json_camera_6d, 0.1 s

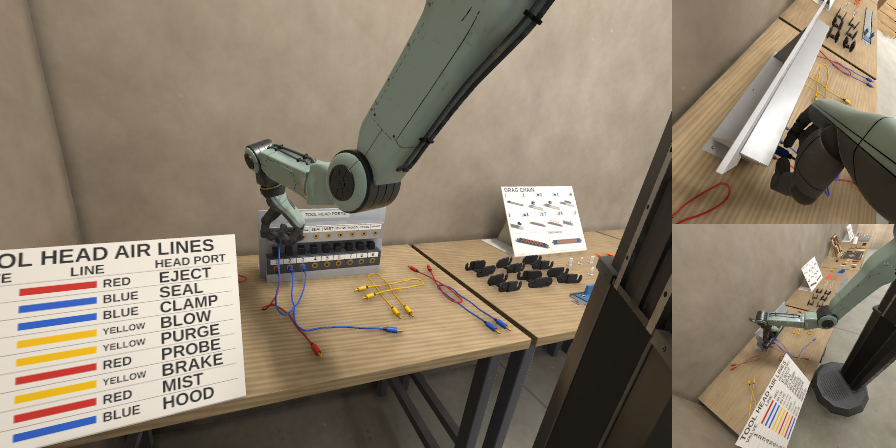R -173 57 876, -42 84 33, 88 31 35, 9, tips 22 37 128, 24 76 130, 8 53 80, -13 51 70. Base. Camera 491, 6 -94 -32
{"arm": {"position": [-0.173, 0.057, 0.876], "rotation": [-0.193, -0.437, 0.878, 0.884, 0.310, 0.349], "gripper": 0.009, "thumb": [0.022, 0.037, 0.128], "index": [0.024, 0.076, 0.130], "middle": [0.008, 0.053, 0.080], "ring": [-0.013, 0.051, 0.070]}, "base": [0.000, 0.000, 0.000]}

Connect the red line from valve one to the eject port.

{"arm": {"position": [-0.162, 0.044, 0.863], "rotation": [-0.192, -0.437, 0.879, 0.885, 0.310, 0.348], "gripper": 0.010, "thumb": [0.022, 0.036, 0.129], "index": [0.024, 0.077, 0.130], "middle": [0.008, 0.053, 0.087], "ring": [-0.013, 0.049, 0.077]}, "base": [0.000, 0.000, 0.000]}
